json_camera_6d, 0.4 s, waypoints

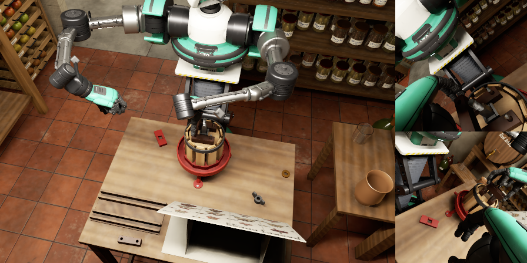R -301 -75 1137, 0 59 81, 99 -11 8, 31, tips 15 24 125, 24 70 126, 7 70 125, -10 40 66, -21 39 60. L -5 -36 1116, -1 59 81, -20 79 -58, 76, tips 15 2 125, 24 -89 125, 6 -89 125, -10 -43 56, -22 -42 51. Base. Camera 1146, 0 -59 -81
{"right": {"position": [-0.301, -0.075, 1.137], "rotation": [-0.137, -0.803, 0.579, 0.991, -0.110, 0.082], "gripper": 0.031, "thumb": [0.015, 0.024, 0.125], "index": [0.024, 0.070, 0.126], "middle": [0.007, 0.070, 0.125], "ring": [-0.010, 0.040, 0.066], "little": [-0.021, 0.039, 0.060]}, "left": {"position": [-0.005, -0.036, 1.116], "rotation": [0.979, 0.168, -0.114, -0.203, 0.792, -0.576], "gripper": 0.076, "thumb": [0.015, 0.002, 0.125], "index": [0.024, -0.089, 0.125], "middle": [0.006, -0.089, 0.125], "ring": [-0.010, -0.043, 0.056], "little": [-0.022, -0.042, 0.051]}, "base": [0.000, 0.000, 0.000]}

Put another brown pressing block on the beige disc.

{"right": {"position": [-0.301, -0.075, 1.137], "rotation": [-0.137, -0.803, 0.580, 0.991, -0.110, 0.082], "gripper": 0.032, "thumb": [0.015, 0.024, 0.125], "index": [0.024, 0.070, 0.126], "middle": [0.007, 0.070, 0.125], "ring": [-0.010, 0.040, 0.066], "little": [-0.021, 0.039, 0.060]}, "left": {"position": [-0.005, -0.033, 1.123], "rotation": [0.983, 0.157, -0.091, -0.180, 0.793, -0.582], "gripper": 0.061, "thumb": [0.015, -0.014, 0.127], "index": [0.023, -0.081, 0.126], "middle": [0.006, -0.081, 0.125], "ring": [-0.010, -0.043, 0.055], "little": [-0.021, -0.041, 0.051]}, "base": [0.000, 0.000, 0.000]}
